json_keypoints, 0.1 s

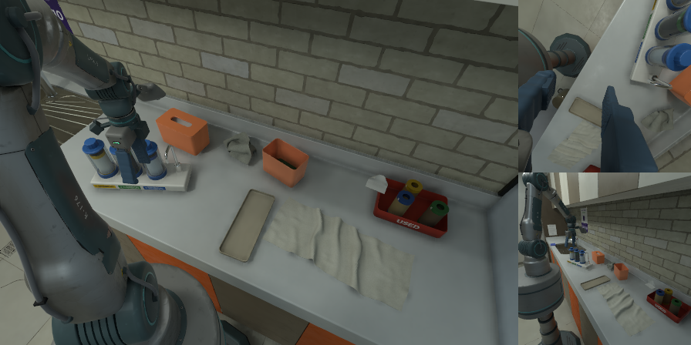R 329 288 329, -1 0 -100, 90 43 -1, 70. Base. Camera 49 -263 901, 56 33 -76, 53 -85 1
{"arm": {"points": [329.5, 287.8, 449.5, 288.1, 268.5, 329.7, 369.5, 306.9, 329.2]}, "base": [0.0, 0.0, 0.000]}

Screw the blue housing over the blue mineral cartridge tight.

{"done": true}
